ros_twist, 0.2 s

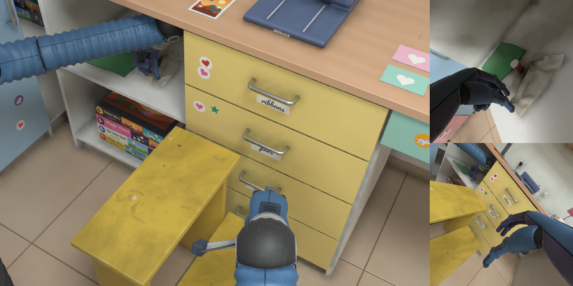R 677 87 637, 9 19 -98, 42 88 21, 65, tips 15 1 143, 24 81 142, 6 81 142, -9 31 71. L 593 804 444, 3 -4 -100, 62 -78 5, 19, tips 15 -25 144, 24 -59 142, 6 -59 142, -9 -31 71. Camera 457 -385 1448, 18 65 -74, 97 -24 3

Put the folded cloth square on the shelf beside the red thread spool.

right_twist: {linear: {x: 0.000, y: 0.000, z: 0.000}, angular: {x: 0.00, y: 0.00, z: 0.00}}
right_gripper: {position: 0.065}
right_thumb: {thumb_x: 0.000, thumb_y: 0.000, thumb_z: 0.000}
right_index: {index_x: 0.000, index_y: 0.000, index_z: 0.000}
right_middle: {middle_x: 0.000, middle_y: 0.000, middle_z: 0.000}
right_ring: {ring_x: 0.000, ring_y: 0.000, ring_z: 0.000}
left_twist: {linear: {x: -0.034, y: -0.056, z: 0.011}, angular: {x: 0.00, y: -0.01, z: 0.21}}
left_gripper: {position: 0.019}
left_thumb: {thumb_x: 0.000, thumb_y: 0.000, thumb_z: 0.000}
left_index: {index_x: 0.000, index_y: 0.000, index_z: 0.000}
left_middle: {middle_x: 0.000, middle_y: 0.000, middle_z: 0.000}
left_ring: {ring_x: 0.000, ring_y: 0.000, ring_z: 0.000}
